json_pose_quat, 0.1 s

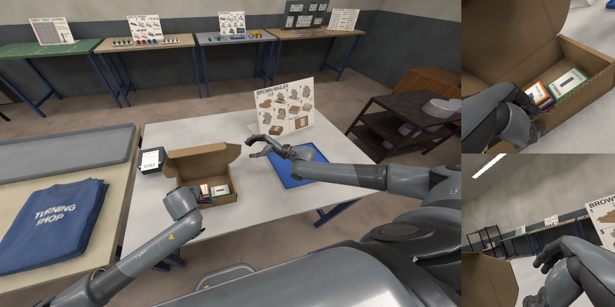R 557 -221 959, 18 87 -45, 95 -3 31, 48, tips 16 14 123, 26 78 125, 6 79 125, -15 78 121. L 403 37 853, -16 -7 -99, -99 3 15, 0, tips 17 -43 122, 24 -56 124, 6 -57 124, -13 -57 120. Base. Head -14 49. Camera 125 -20 1461, 64 -16 -75, -25 -97 0
{"right": {"position": [0.557, -0.221, 0.959], "rotation": [0.253, -0.556, -0.647, -0.457], "gripper": 0.048, "thumb": [0.016, 0.014, 0.123], "index": [0.026, 0.078, 0.125], "middle": [0.006, 0.079, 0.125], "ring": [-0.015, 0.078, 0.121]}, "left": {"position": [0.403, 0.037, 0.853], "rotation": [0.080, 0.696, -0.713, -0.031], "gripper": 0.000, "thumb": [0.017, -0.043, 0.122], "index": [0.024, -0.056, 0.124], "middle": [0.006, -0.057, 0.124], "ring": [-0.013, -0.057, 0.120]}, "base": [0.000, 0.000, 0.000], "head": [-0.251, 0.852]}

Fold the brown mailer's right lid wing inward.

{"right": {"position": [0.564, -0.203, 0.937], "rotation": [0.314, -0.596, -0.620, -0.403], "thumb": [0.016, 0.015, 0.123]}, "left": {"position": [0.401, 0.038, 0.847], "rotation": [0.083, 0.697, -0.712, -0.035], "thumb": [0.023, -0.075, 0.104], "index": [0.022, -0.037, 0.115], "middle": [0.006, -0.048, 0.119], "ring": [-0.014, -0.053, 0.119]}, "head": [-0.252, 0.852]}
